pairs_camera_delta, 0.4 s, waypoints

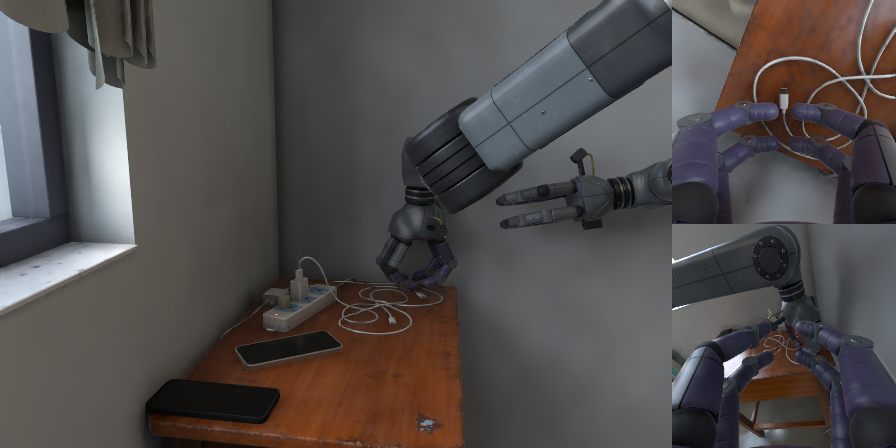R 324 -24 1075, -98 16 12, 13 6 99, 29, tips 22 -25 176, 22 24 176, -22 24 176, -22 -24 176. L 160 129 1169, -2 96 26, -94 7 -34, 13, tips 22 17 154, 22 -16 153, -22 -15 154, -22 15 153. Camera 1132, 0 -98 -21

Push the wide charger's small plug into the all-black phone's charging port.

R: position x=+0 y=+0 z=+0 grip=+1 thumb thumb_x=+0 thumb_y=+0 thumb_z=+0 index index_x=+0 index_y=+0 index_z=+0 middle middle_x=+0 middle_y=+0 middle_z=+0 ring ring_x=+0 ring_y=+0 ring_z=+0 | L: position x=+0 y=+15 z=+3 rotation rx=+1.2 ry=-0.5 rz=+0.1 grip=+4 thumb thumb_x=+0 thumb_y=+1 thumb_z=+1 index index_x=+0 index_y=-3 index_z=+2 middle middle_x=+0 middle_y=-3 middle_z=+2 ring ring_x=+0 ring_y=+3 ring_z=+2
